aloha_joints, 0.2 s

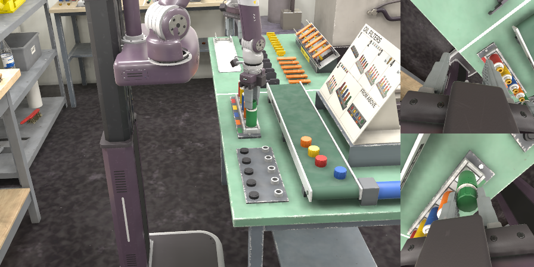R joints -33 32 47 90 1 11 72, 335 -5 979, -1 0 -100, -64 -77 1, 33. L joints 40 24 19 113 0 23 0, 321 410 1111, 1 1 -100, 64 -77 0, 57. Torso joints 911. Base. Camera 112 -1519 1683, 2 88 -47, 100 -4 -4
[0.699, 0.424, 0.334, 1.979, -0.006, 0.394, 0.002, 0.60, -0.584, 0.564, 0.828, 1.566, 0.019, 0.193, 1.263, 0.35, 0.911, 0.000, 0.000, 0.000]

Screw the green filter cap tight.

[0.698, 0.431, 0.321, 1.986, -0.007, 0.393, 0.003, 0.60, -0.588, 0.549, 0.866, 1.534, -0.008, 0.203, 1.798, 0.24, 0.911, 0.000, 0.000, 0.000]
